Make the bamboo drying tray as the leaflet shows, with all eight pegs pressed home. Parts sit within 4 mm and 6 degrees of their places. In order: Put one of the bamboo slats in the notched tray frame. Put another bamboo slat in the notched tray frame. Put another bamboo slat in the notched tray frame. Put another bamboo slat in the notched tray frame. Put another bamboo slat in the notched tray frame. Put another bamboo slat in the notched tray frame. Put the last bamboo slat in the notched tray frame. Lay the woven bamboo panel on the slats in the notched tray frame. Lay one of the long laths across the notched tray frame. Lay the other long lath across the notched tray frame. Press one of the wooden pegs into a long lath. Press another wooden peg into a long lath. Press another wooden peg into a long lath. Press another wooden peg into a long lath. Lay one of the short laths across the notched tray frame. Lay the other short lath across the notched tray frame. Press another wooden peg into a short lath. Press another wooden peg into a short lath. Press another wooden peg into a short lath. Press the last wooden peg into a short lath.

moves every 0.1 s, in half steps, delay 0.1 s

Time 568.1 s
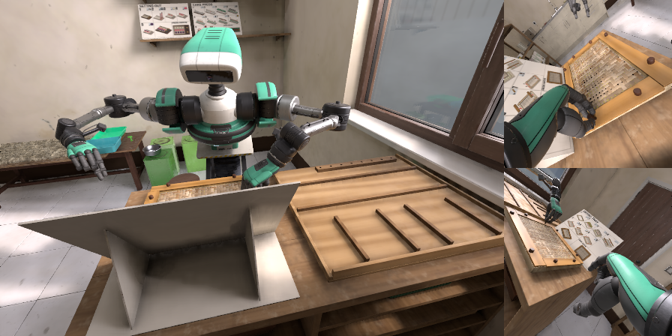C530 R368597407536588468565452441051t515502624i515591625m506544574r491540566l479540559e334567518 L493611388497600500598503518005t514464624i523445625m506443625r490457556l478458551e570571454

hold
hold
hold
Lt500493498i499503499m500504499
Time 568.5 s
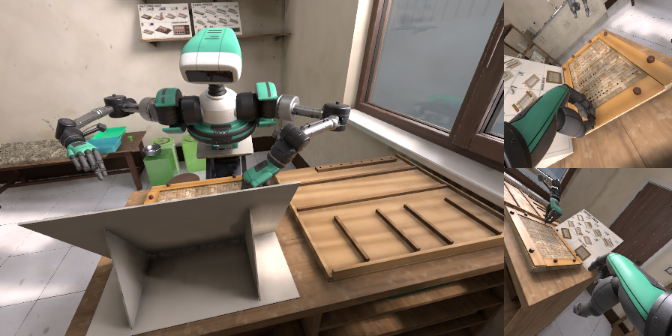C530 R368597407536588468565452441051t515502624i515591625m506544574r491540566l479540559e334567518 L493612388497600500598503518005t514464624i523445625m506443625r490457556l478458551e570572454

Lt500497500i500501500m500501500
Lt500501500i500499500m500499500
Lt500501500i500499500
Lt500502500i500498500m500498500
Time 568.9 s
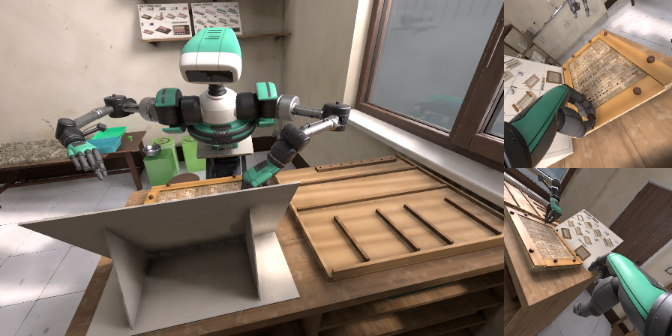C530 R368597407536588468565452441051t515502624i515591625m506544574r491540566l479540559e334567518 L493612388497600500598503518007t514466624i524445625m506442625r490457556l478458551e570572454

Lt500502500i500497500m500498500
Lt500505500i500492500m500494500r500501501l500501501
Lt501505500i500492500m500493500r500501502
Lr500502506l501502505
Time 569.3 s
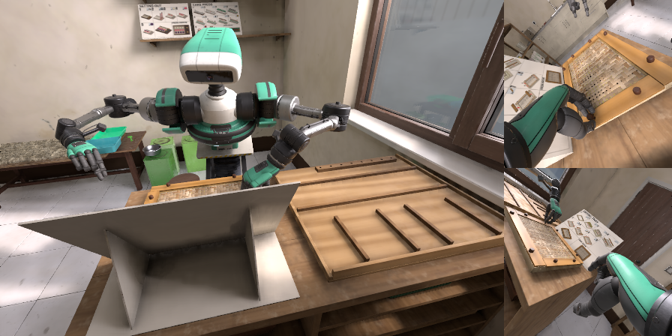C530 R368597407536588468565452441051t515502624i515591625m506544574r491540566l479540559e334567518 L493612388497600500598503518014t513468624i524440625m506439625r490457556l478458551e570572454

Lt501502500m501498500r500501504l500501503
Lt501501500i500499500r500503504l501501505
L500494500r500502503l500501504
L500486500r500501503l501501504
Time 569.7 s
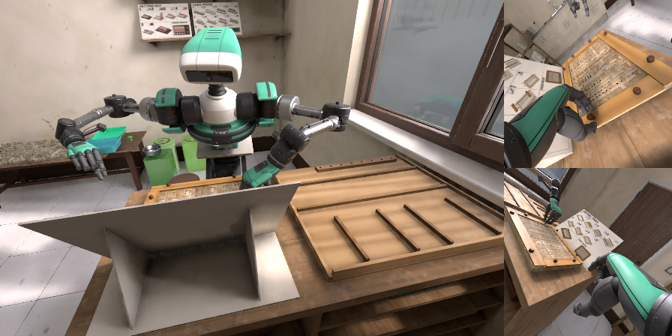C530 R368597407536588468565452441051t515502624i515591625m506544574r491540566l479540559e334567518 L493612388497600500598503518023t515472624i524435625m506434625r490460561l478460555e570572454

L502474499499500498500l500500502
L508468499500500494500r500499501
L519476495r500499501
L527492492r500499501
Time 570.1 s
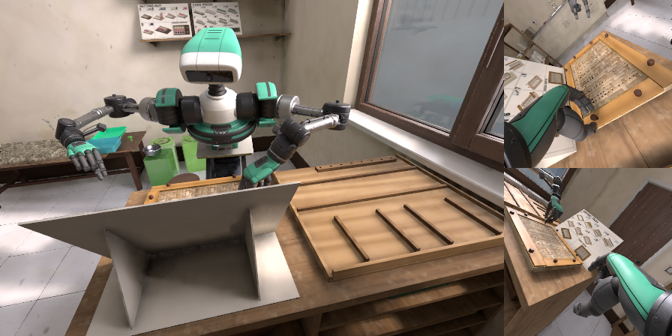C530 R368597407536588468565452441051t515502624i515591625m506544574r491540566l479540559e334567518 L494607387499600500598501518023t515472624i524434625m507434625r490461564l479461559e570570454

L521514494r500499501
L508528499
L501528502
L500520500i500499501
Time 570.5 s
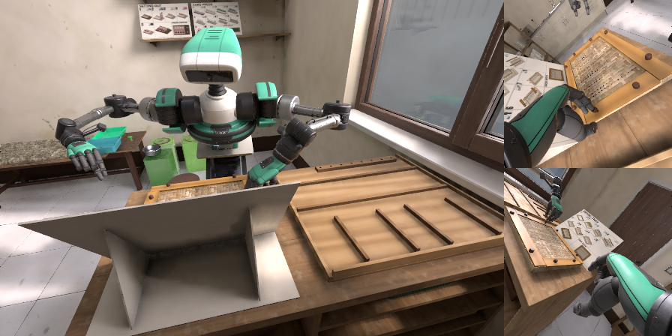C530 R368597407536588468565452441051t515502624i515591625m506544574r491540566l479540559e334567518 L498609386499600500598500518023t515472624i524435625m507434625r490460566l478461559e571571455

L502520499i500498501
L502522499i501497501
Li501495502
Li501495502
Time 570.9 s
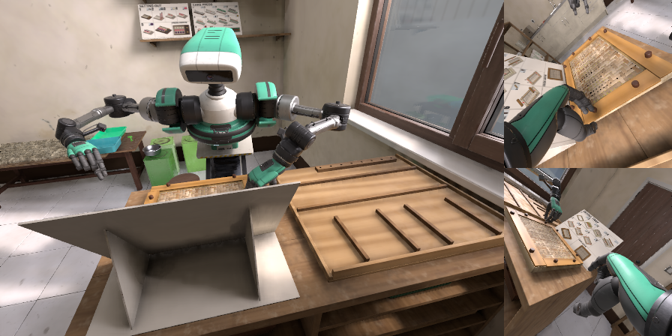C530 R368597407536588468565452441051t515502624i515591625m506544574r491540566l479540559e334567518 L497611386499600500598501518022t515472624i523437624m507434625r490459566l478461559e571572455

hold
Li500495502
Li500494502
L500502500
L500490500e500488500
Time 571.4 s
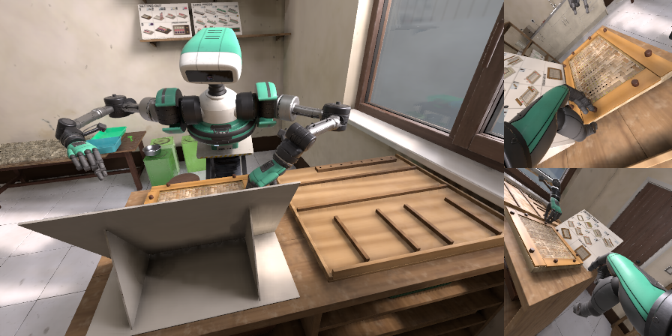C530 R368597407536588468565452441051t515502624i515591625m506544574r491540566l479540559e334567518 L498611386499600500598501518023t515472624i523436625m507434625r490459566l478461559e571572455

L498474501i501494501
L501456504i501499500
L517446517i500503499
L539442534500496500500
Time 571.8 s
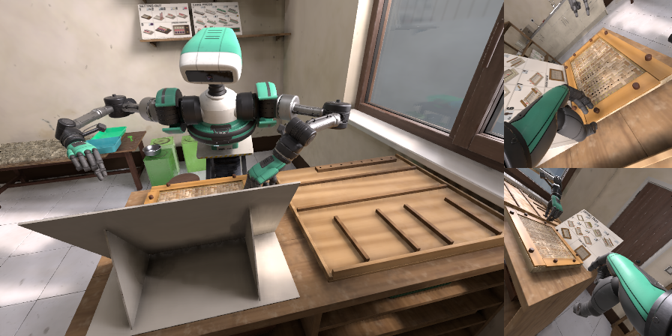C530 R368597407536588468565452441051t515502624i515591625m506544574r491540566l479540559e334567518 L498607387500600500598500518026t515472624i524430627m507434625r490459566l478461559e571569455

L560450550500494500500
L573462560500492500500
L579470564502492499500
L579472564502492499500
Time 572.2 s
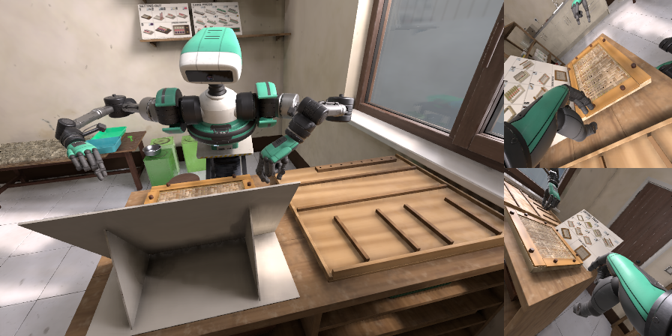C530 R368597407536588468565452441051t515502624i515591625m506544574r491540566l479540559e334567518 L509596396500600499598500522024t515472624i524433626m507434625r490459566l478461559e578567466

L583476558502494499500
L588480554502494499500
L592482548502492499500
L594484543502492499500
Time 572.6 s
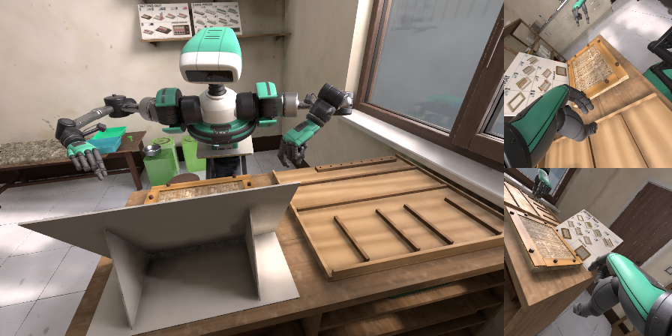C530 R368597407536588468565452441051t515502624i515591625m506544574r491540566l479540559e334567518 L526591408500600499596500527024t515472624i524433626m507434625r490459566l478461559e584567484

L591486540502494499500
L585490536502494499500
L572490530
L559492524500496500500
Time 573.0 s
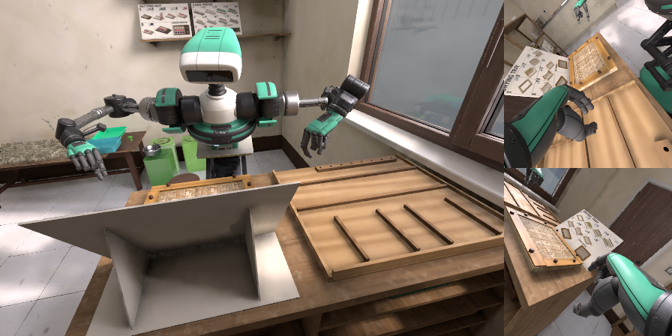C530 R368597407536588468565452441051t515502624i515591625m506544574r491540566l479540559e334567518 L545588417500600500595500533024t515472624i524433626m507434625r490459566l478461559e586567498

L543494517
L528496511502498499500
L515496505
hold
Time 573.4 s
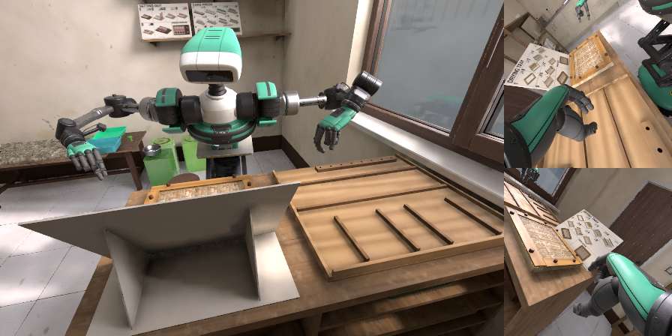C530 R368597407536588468565452441051t515502624i515591625m506544574r491540566l479540559e334567518 L555587421500600500594500535024t515472624i524433626m507434625r490459566l478461559e586566503

hold
hold
hold
hold
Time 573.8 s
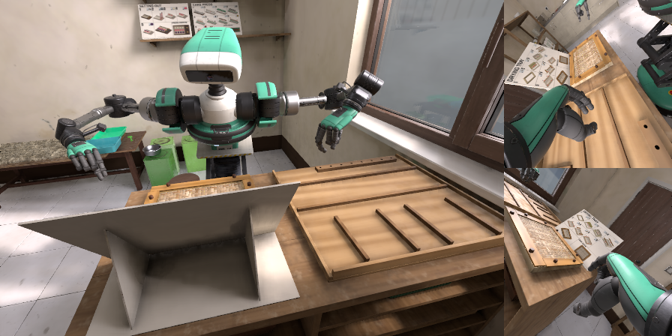C530 R368597407536588468565452441051t515502624i515591625m506544574r491540566l479540559e334567518 L555587421500600500594500535024t515472624i524433626m507434625r490459566l478461559e586566503

hold
hold
hold
hold
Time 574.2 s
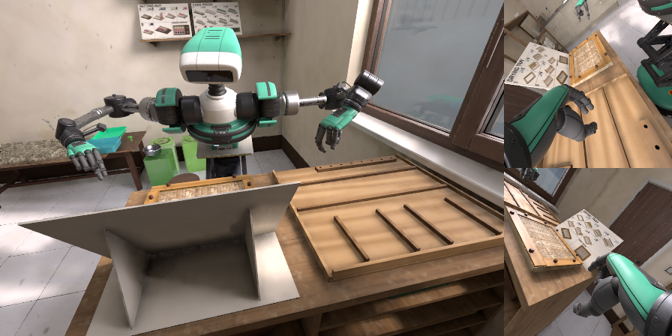C530 R368597407536588468565452441051t515502624i515591625m506544574r491540566l479540559e334567518 L555587421500600500594500535024t515472624i524433626m507434625r490459566l478461559e586566503

done
